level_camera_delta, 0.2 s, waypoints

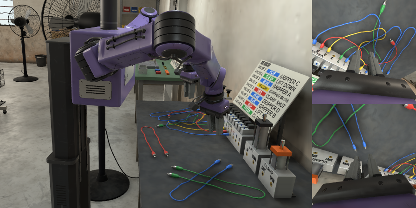R 237 391 975, 20 97 17, -66 0 75, 23. L 182 377 1378, 6 100 4, -54 0 84, 23. Base. Camera 541, 2 30 95, 100 -5 0

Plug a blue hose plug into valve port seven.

R516558515500501500500 L501501500500501500500 B500500500
